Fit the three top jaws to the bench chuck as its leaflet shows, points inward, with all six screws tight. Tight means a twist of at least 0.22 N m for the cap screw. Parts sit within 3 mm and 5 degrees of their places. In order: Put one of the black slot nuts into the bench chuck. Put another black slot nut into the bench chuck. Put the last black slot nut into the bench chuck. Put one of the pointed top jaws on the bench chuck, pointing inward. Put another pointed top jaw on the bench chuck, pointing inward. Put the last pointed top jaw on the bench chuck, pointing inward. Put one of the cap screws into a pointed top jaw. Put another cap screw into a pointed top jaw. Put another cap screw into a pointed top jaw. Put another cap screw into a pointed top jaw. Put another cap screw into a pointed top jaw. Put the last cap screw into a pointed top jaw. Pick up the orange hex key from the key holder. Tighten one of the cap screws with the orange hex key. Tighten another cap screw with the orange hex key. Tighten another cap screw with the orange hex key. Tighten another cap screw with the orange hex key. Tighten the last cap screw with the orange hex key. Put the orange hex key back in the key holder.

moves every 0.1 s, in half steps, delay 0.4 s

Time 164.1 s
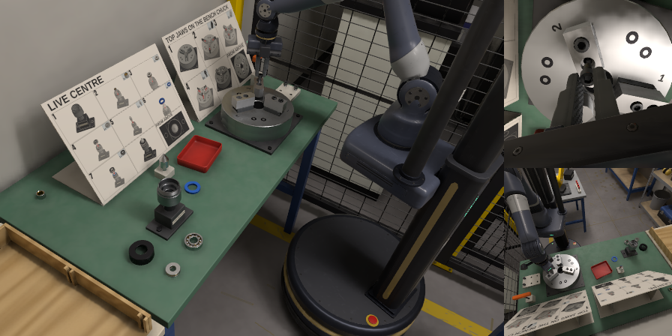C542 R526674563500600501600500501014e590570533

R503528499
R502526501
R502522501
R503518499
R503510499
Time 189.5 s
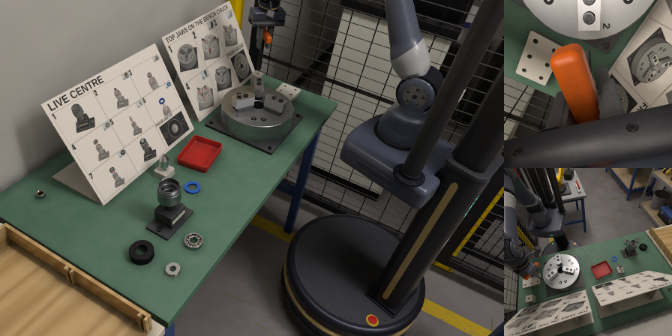C542 R526657578500600501406500465020e594568537

hold
hold
R502498501
hold
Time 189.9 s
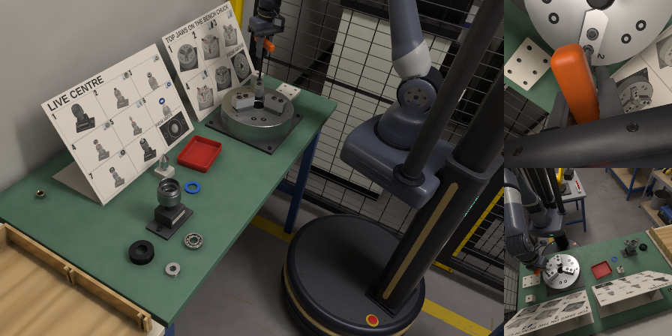C542 R526660569500600500416500446020e594567534

hold
R502500501499502502500
R501504503499506502500
R502508501500508500500
R502510501500516500500
R502506501500554500500
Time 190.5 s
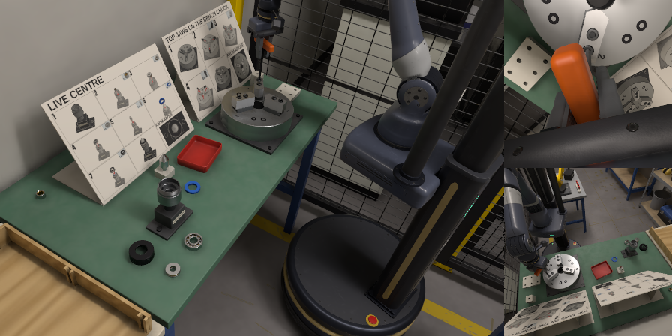C542 R526660569500600500415500447020e594567534

R504502499500596500500
R504500499500612500500
R503500499500614500500
R503500499500614500500
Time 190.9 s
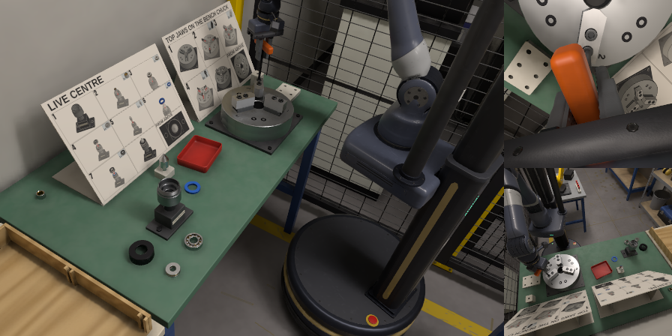C542 R526662570499600500412500453020e594568534

R503500499500616500500
R503500499500616500500
R503500499500614500500
R503500499497616501500
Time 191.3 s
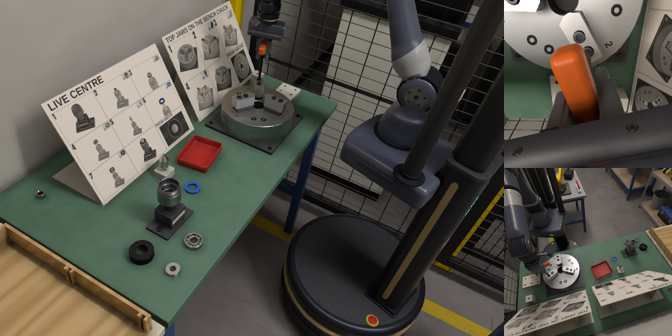C542 R526663570499600500405499531020e594568534

R503500499497618501500
R503500499500618500500
R503500499500616500500
R503500499497616501500
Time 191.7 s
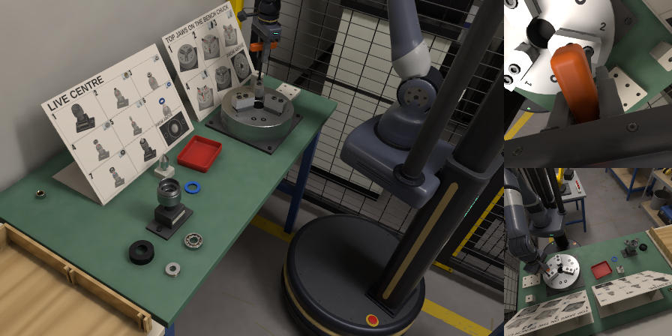C542 R526663569500600501463499593020e594568534

R503500499497618501500
R501500498500618500500
R501500498500614500500
R503500499497614501500
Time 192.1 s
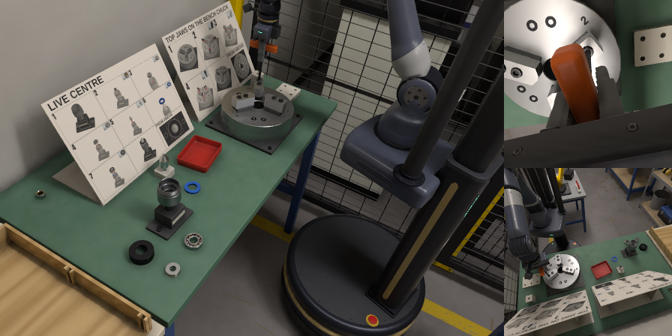C542 R526663569500600501548499588020e594568534

R502500501497614501500
R500500500498616499500
R501500498500616500500
R503500499499614502500
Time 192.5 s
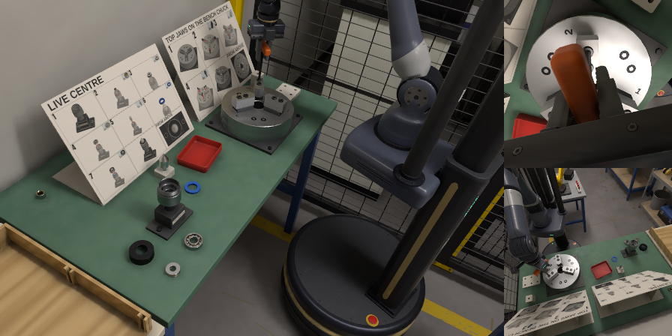C542 R526663569500600501599500517020e593568534

R503500499499614502500
R502498501500614500500
R500498500500610500500
R502498501499566502500
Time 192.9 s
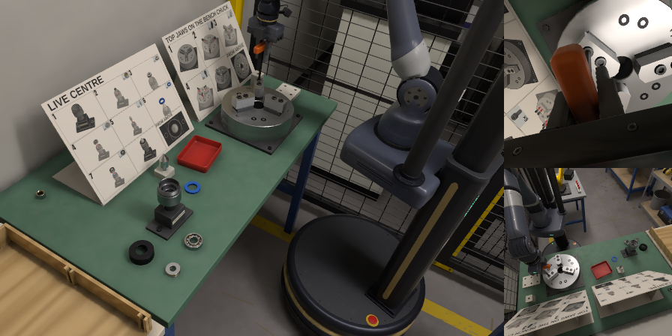C542 R526663569500600500575500434020e593568534

R502498501499524502500
hold
hold
R501490498500484500500
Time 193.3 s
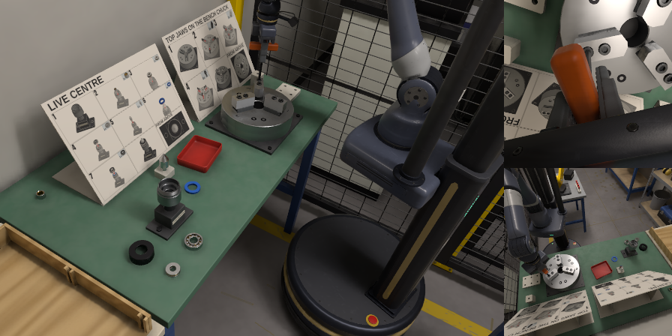C542 R526663569500600501500501400020e593568534

R500484500500464500500
R502488501500430500500
R504494499500402500500
R503498499500388500500
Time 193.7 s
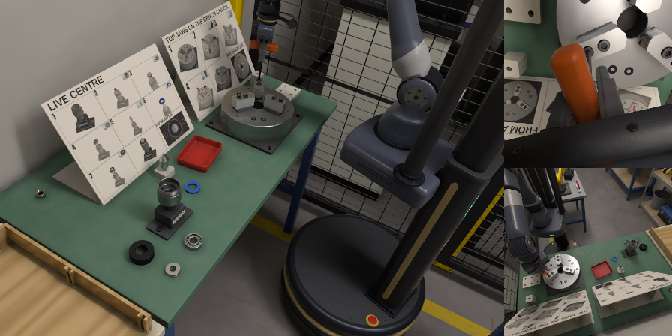C542 R526663569499600500490500401020e594568534

R503498499500386500500
R504498499500386500500
R504498499500388500500
R503498499500388500500
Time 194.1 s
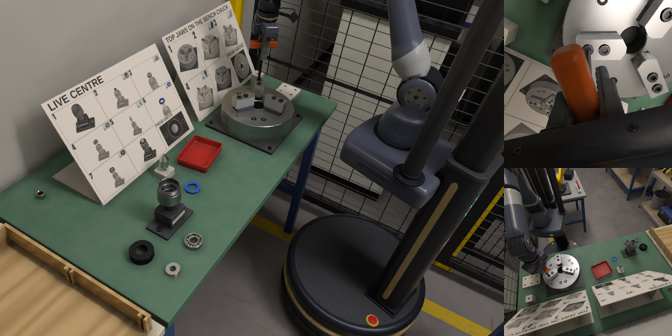C542 R526661569499600500539501408020e594568534

R502498501500386500500
R504498501500386500500
R504498501500388500500
R504498499500386500500
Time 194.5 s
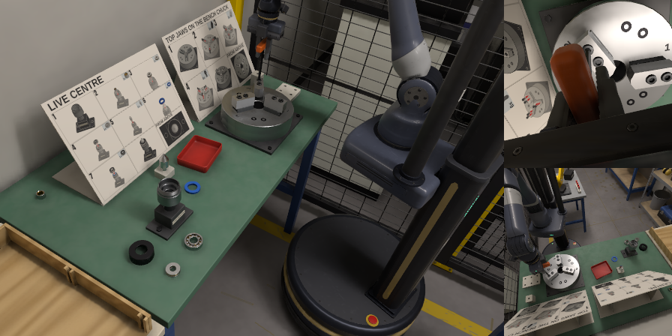C542 R526661569500600500596501470020e594567534

R503498499500384500500
R502498501500386500500
R502498501500384500500
R504498501500384500500
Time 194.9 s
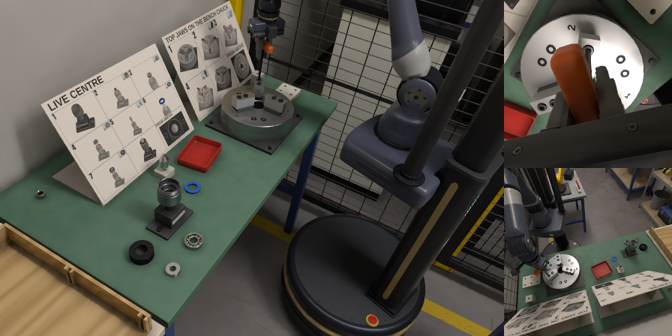C542 R526661569500600500585500553020e594567534

R504498501500386500500
R502498501500386500500
R502498501502386501500
R502498501502386501500
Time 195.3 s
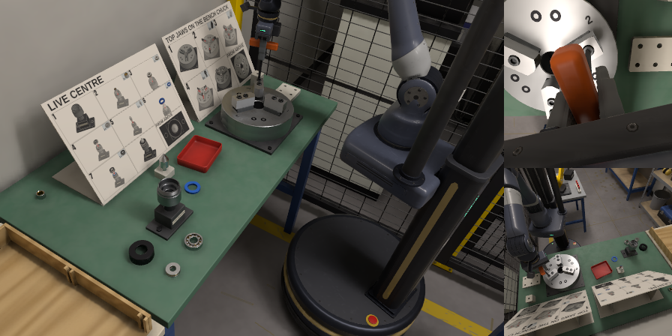C542 R526661569500600500513500599020e594567534

R502498501500386500500
R500498500500388500500
R502498501499388502500
R503498499500386500500
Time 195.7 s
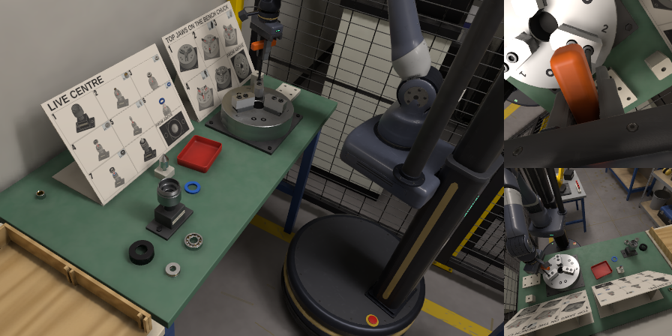C542 R526661570500600501432499574020e594567534

R503498499500394500500
R500498500500436500500
R502498501500476500500
hold
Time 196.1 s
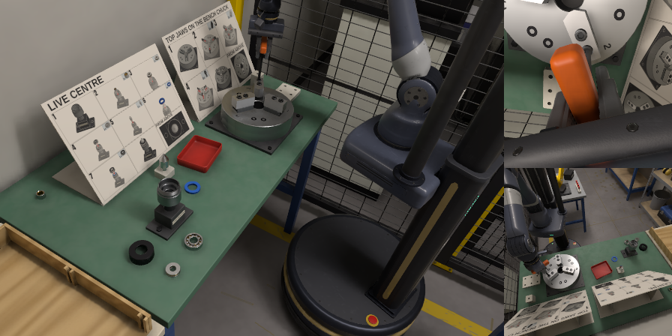C542 R526661570499600500400499495020e594567534

hold
R502498501499504502500
R504500501499506502500
R504506499500508500500
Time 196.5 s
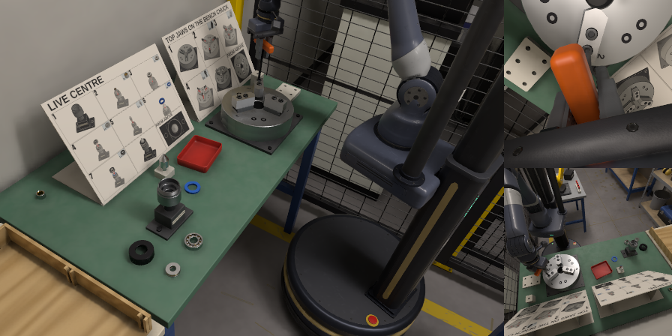C542 R526661570500600500415500447020e594568534

R503508499500516500500
R502506501500556500500
R502502501500596500500
R503500499500612500500
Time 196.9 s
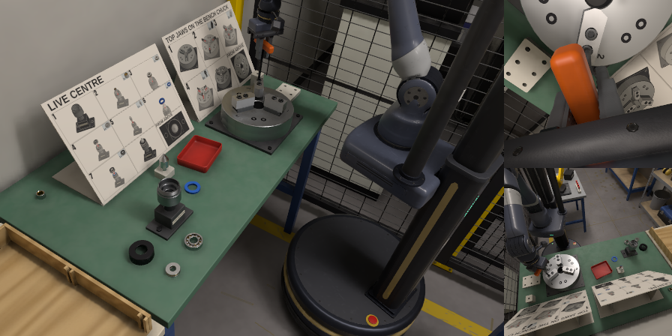C542 R526661570499600500414499449020e594568534

R504500499500616500500
R504500499500616500500
R504500499500616500500
R503500499500614500500
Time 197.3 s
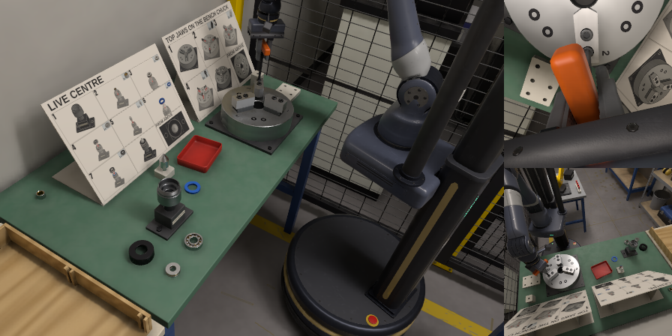C542 R526663570499600500401499487020e594568534

R503500499498616499500
R503500499498616499500
R503500499500616500500
R503500499500616500500
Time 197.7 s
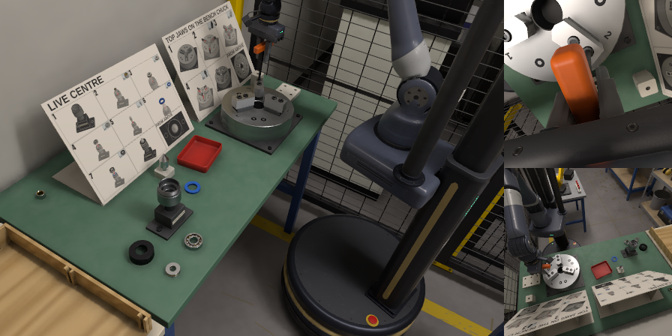C542 R526663569499600501427499568020e594568534

R503500499497614501500
R503500499497616501500
R503500499498618499500
R503500499500616500500
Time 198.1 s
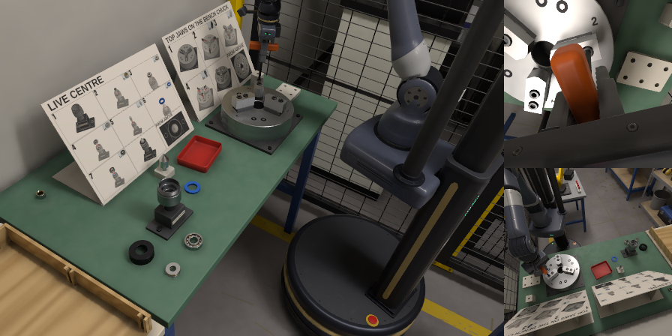C542 R526663569500600501507499600020e594568534

R503500499500616500500
R503500499498616499500
R503500499498614499500
R501500498500616500500
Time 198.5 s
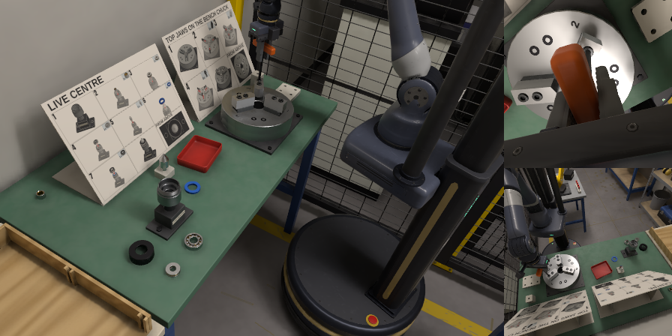C542 R526663569500600500582500558020e594568534

R501500498500616500500
R502500501497616501500
R502500501497616501500
R503500499499614502500
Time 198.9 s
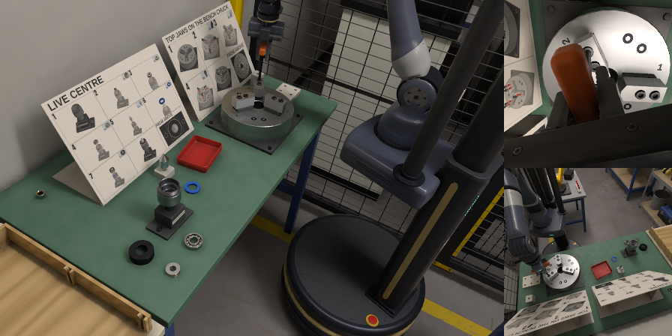C542 R526663569500600500596500473020e593568534

R503500499500608500500
R503500499500566500500
R501500498498522499500
hold
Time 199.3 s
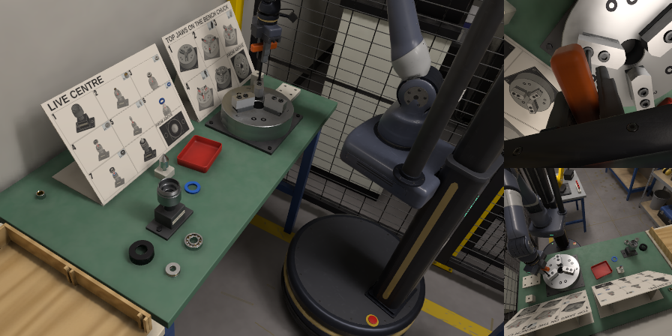C542 R526663569500600500540500408020e593568535

hold
R503492499499484502500
R502484501499462502500
R502486501500430500500
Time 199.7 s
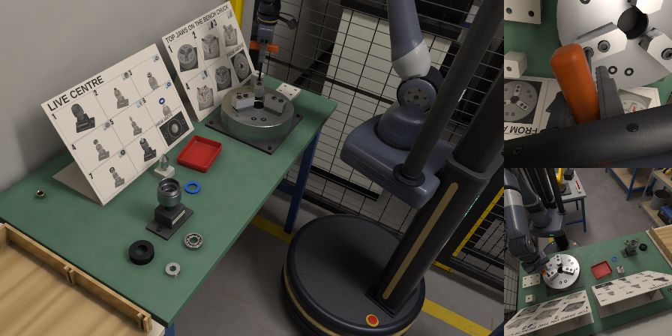C542 R526663569500600501489500401020e593568534

R502494501500402500500
R504498499500390500500
R504498499500386500500
R503498499500388500500
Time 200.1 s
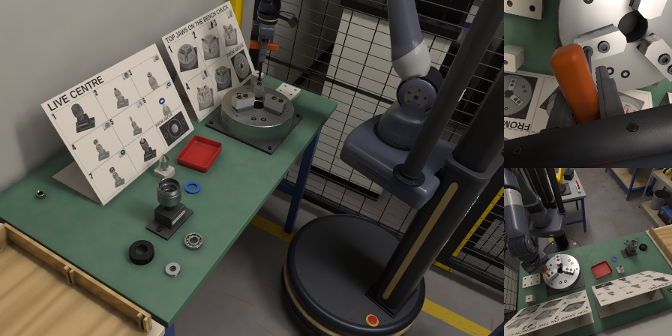C542 R526662569499600500503500400020e594568534

R503498499500386500500
R504498501500384500500
R504496501500388500500
R504498501500388500500
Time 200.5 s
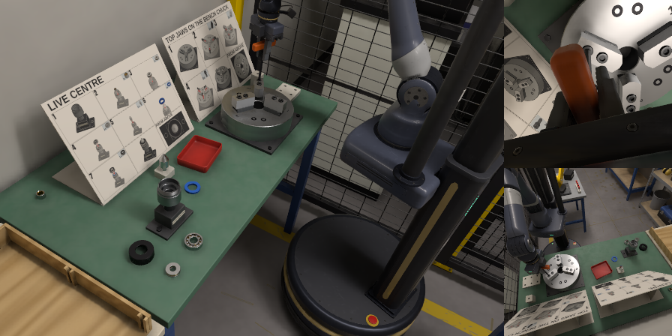C542 R526661569500600500574501432020e594567534

R503498499500386500500
R503498499500386500500
R502498501500388500500
R504498501500386500500
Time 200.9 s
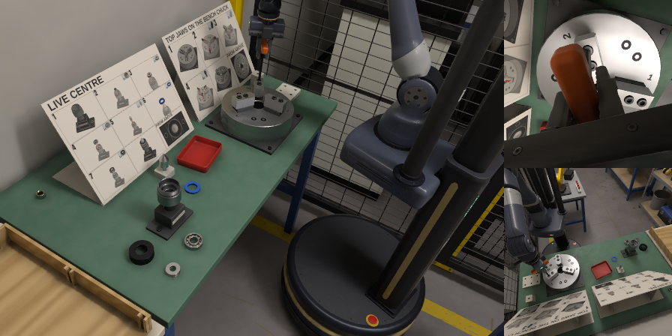C542 R526661569500600500599500513020e594567534

R504498501500388500500
R502498501500386500500
R502498501500384500500
R502498501500384500500
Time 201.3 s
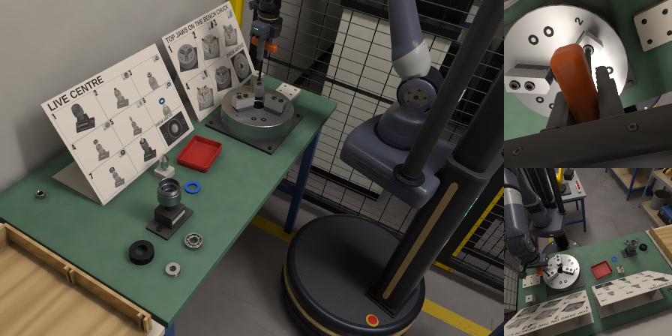C542 R526661569500600500553500585020e594567534

R502498501500388500500
R502498501499388502500
R502498501499384502500
R502498501502386501500
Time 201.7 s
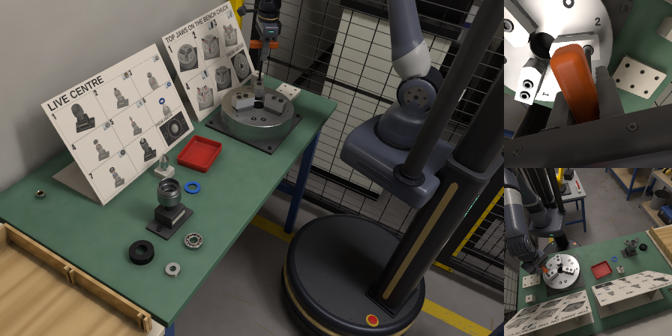C542 R526661569500600500470500595020e594567534

R502498501502388501500
R503498499500386500500
R503498499500394500500
R501498498499434502500
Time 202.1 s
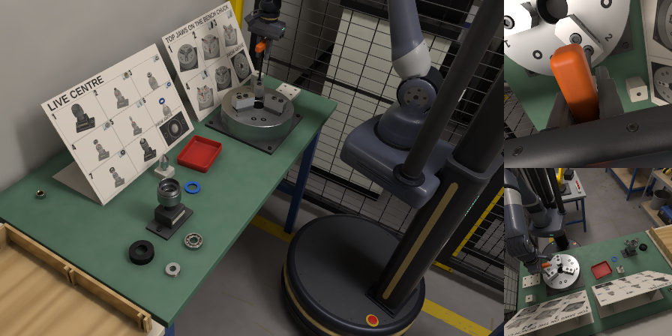C542 R526661570499600500407499538020e594567534

hold
R502496501500496500500
hold
hold
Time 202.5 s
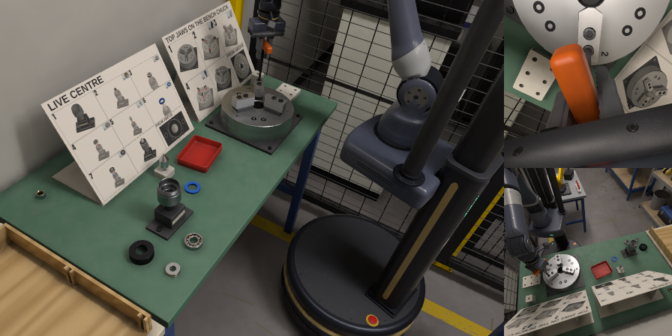C542 R526662570499600500410500456020e594567534

R504502501500504500500
R502504501500506500500
R502506501500508500500
R502508501500518500500
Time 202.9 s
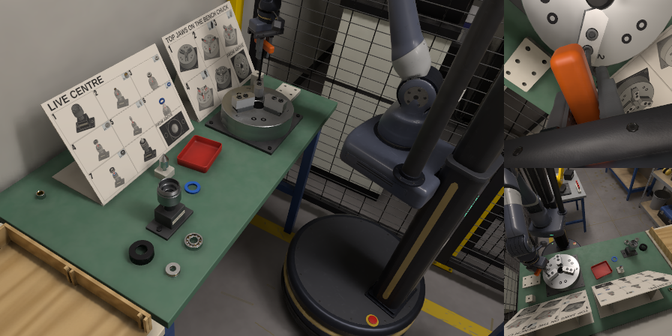C542 R526661570499600500415499447020e594567534

R504506499500554500500
R504502499500594500500
R503500499500612500500
R503500499500616500500
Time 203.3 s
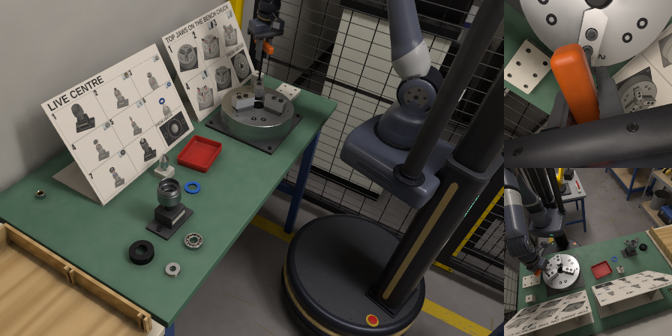C542 R526662570499600500413500450020e594568534

R503500499500616500500
R503500499500616500500
R503500499498614499500
R503500499497616501500
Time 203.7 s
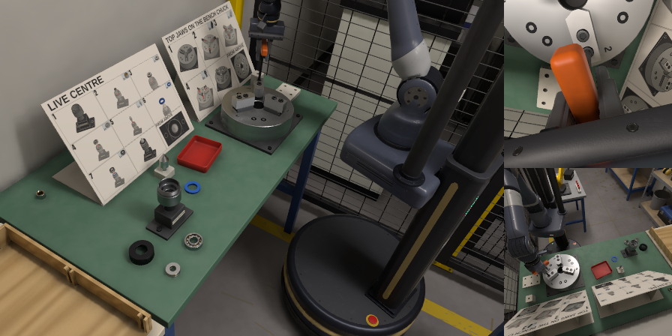C542 R526663570499600500400499510020e594568534

R503500499499616502500
R503500499500614500500
R503500499498616499500
R503500499498616499500
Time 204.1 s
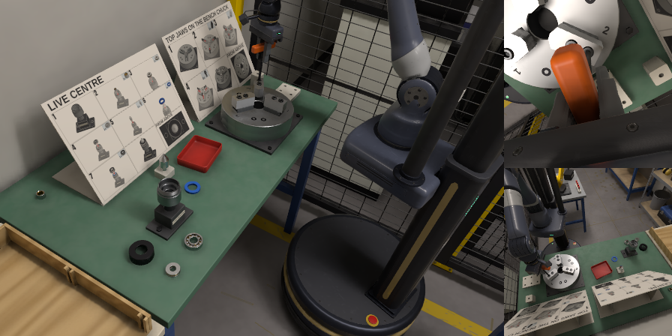C542 R526663570500600501444499583020e593568534

R503500499500616500500
R503500499500618500500
R503500499499616502500
R503500499499616502500
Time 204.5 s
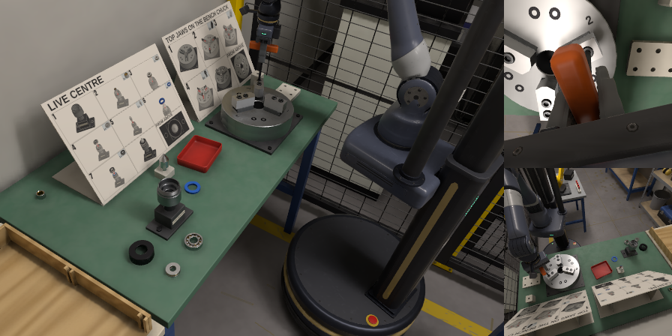C542 R526663569500600501529499596020e593568534

R500500500498616499500
R500500500498616499500
R503500499500614500500
R503500499499616502500
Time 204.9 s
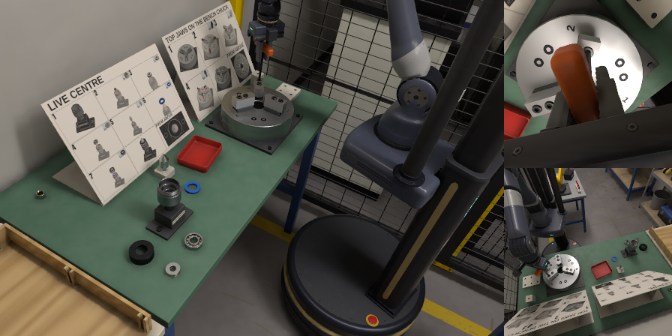C542 R526664569500600501593500538020e594568534

R502500501499616502500
R500500500500616500500
R500500500500616500500
R502500501500608500500
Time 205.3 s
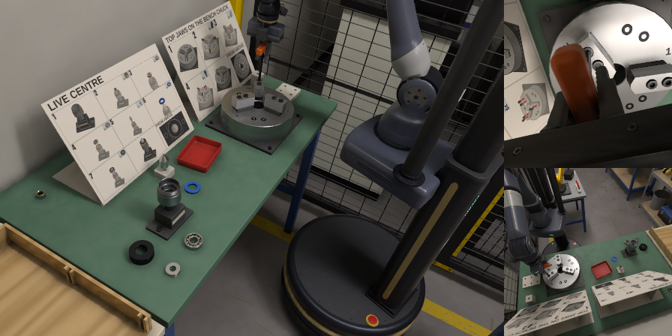C542 R526664569500600500588500452020e593568534

R502498501499568502500
R502498501499524502500
hold
R503498499500500500500
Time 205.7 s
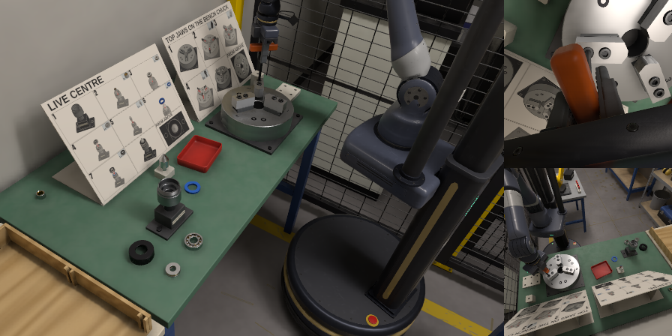C542 R526664569500600500519500402020e593568534

hold
R503498499500498500500
R502492501500484500500
R502484501500464500500
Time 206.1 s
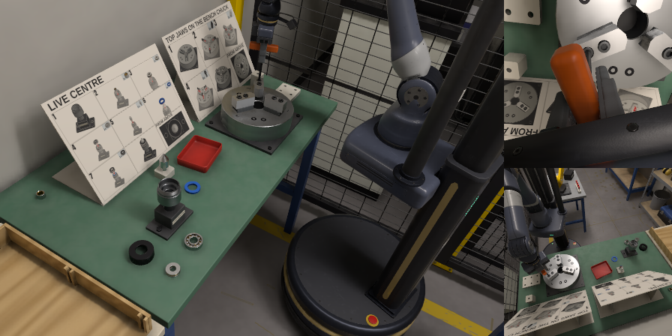C542 R526664569499600500489500401020e593568535

R502486501499432502500
R504494499499402502500
R504498499500390500500
R503498499500386500500
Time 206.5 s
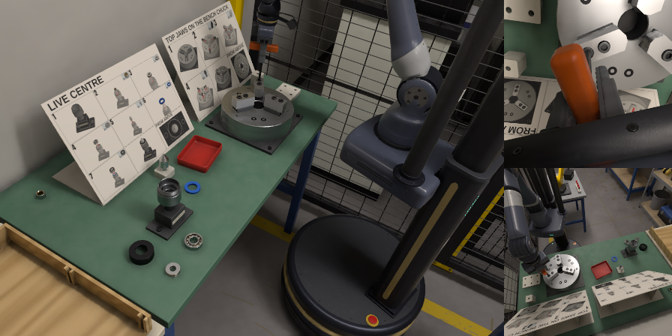C542 R526663569500600500494500400020e593568534

R503498499500386500500
R503498499500386500500
R503498499500386500500
R504498501500384500500
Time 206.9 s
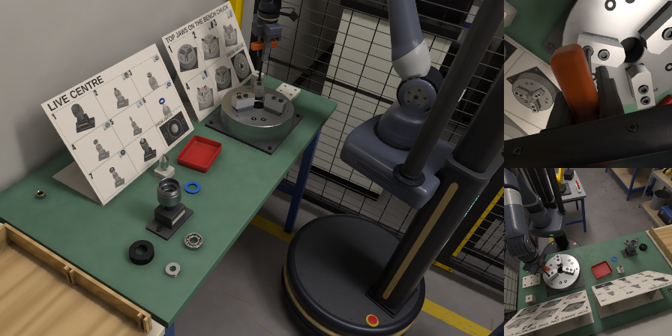C542 R526662569499600500557501418020e594567534

R504498501500386500500
R504498501500386500500
R503498499500386500500
R502498501500386500500
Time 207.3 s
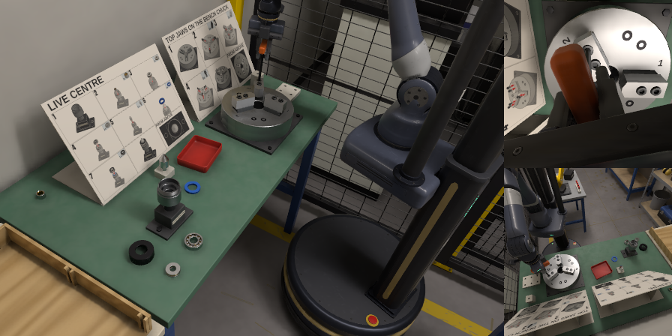C542 R526662569500600500600500491020e594568534

R504498501500386500500
R504498501500386500500
R502498501500386500500
R502498501500388500500
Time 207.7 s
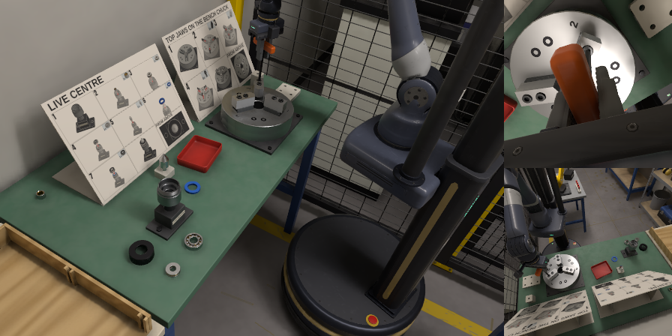C542 R526662569500600500571500570020e594568534

R502498501499388502500
R502498501499384502500
R502498501502384501500
R502498501502386501500
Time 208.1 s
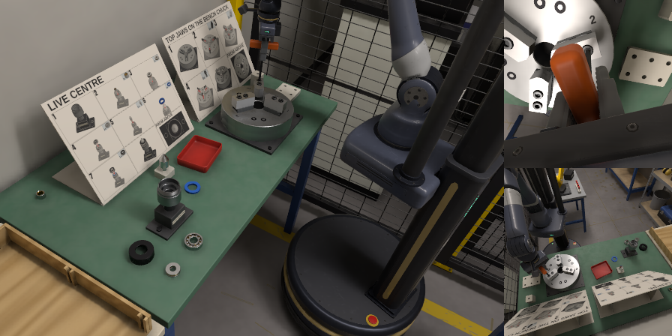C542 R527662570500600500491500600020e594568534

R503498499500388500500
R502498501500388500500
R500498500500386500500
R501498498500394500500
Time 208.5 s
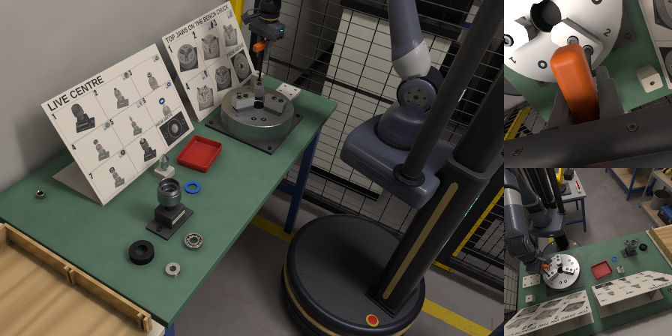C542 R526662570500600501418499557020e594568534

R503498499499434502500
R504498501499478502500
hold
hold
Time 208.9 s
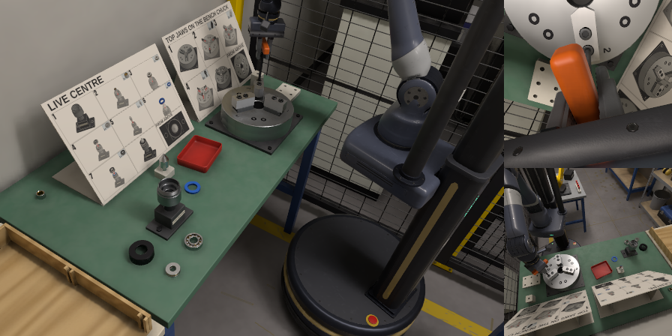C542 R526662570500600501403500475020e594568534

R501498498500504500500
R501500498500506500500
R502506501500508500500
R502510501500518500500
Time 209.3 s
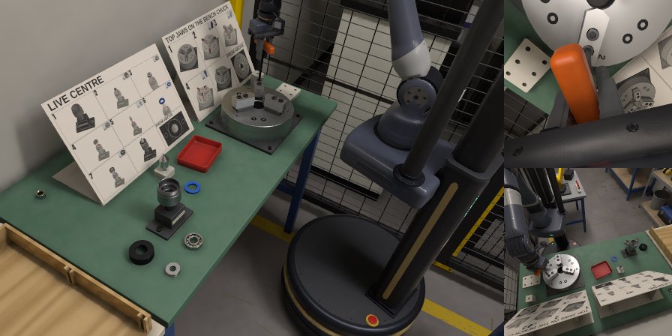C542 R526662570499600500415499447020e594568534

R503506499500554500500
R503502499500594500500
R504500499500612500500
R503500499498616499500
